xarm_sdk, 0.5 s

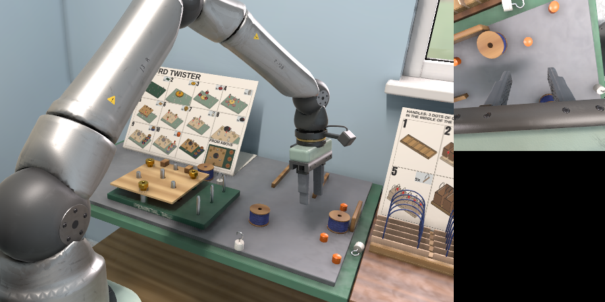R 570 -217 114, -4 -15 -99, -97 23 0, 53. Base. Camera -250 -387 539, 84 40 -38, 44 -89 5
arm.set_servo_cartesian([569.7, -217.1, 114.3, 179.8, -8.7, -103.5])
arm.set_gripper_position(409)
base.move(0.0, 0.0, 0.0)

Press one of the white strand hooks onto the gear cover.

arm.set_servo_cartesian([562.2, -328.7, 85.3, 179.9, -11.7, -99.6])
base.move(-0.1, 0.0, 0.0)
